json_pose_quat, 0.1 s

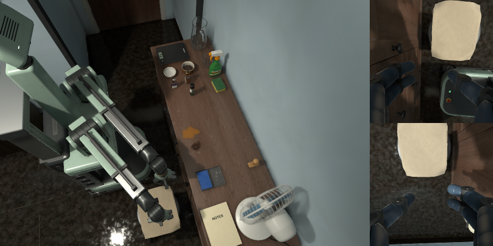R 306 -639 816, 0 0 -100, 100 0 0, 50, tips 0 -34 146, 12 32 147, -12 32 147. L 375 -458 815, 5 -9 -99, -100 0 -5, 50, tips 0 34 145, 12 -33 146, -12 -33 146. Camera 397 -777 2134, 12 43 -89, 96 -27 0
{"right": {"position": [0.306, -0.639, 0.816], "rotation": [0.001, 0.706, 0.709, -0.001], "gripper": 0.050, "thumb": [0.000, -0.034, 0.146], "index": [0.012, 0.032, 0.147], "middle": [-0.012, 0.032, 0.147]}, "left": {"position": [0.375, -0.458, 0.815], "rotation": [0.015, 0.706, -0.707, 0.049], "gripper": 0.050, "thumb": [0.000, 0.034, 0.145], "index": [0.012, -0.033, 0.146], "middle": [-0.012, -0.033, 0.146]}}

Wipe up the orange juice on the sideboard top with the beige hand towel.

{"right": {"position": [0.306, -0.638, 0.787], "index": [0.012, 0.033, 0.147], "middle": [-0.012, 0.033, 0.147]}, "left": {"position": [0.375, -0.457, 0.786]}}
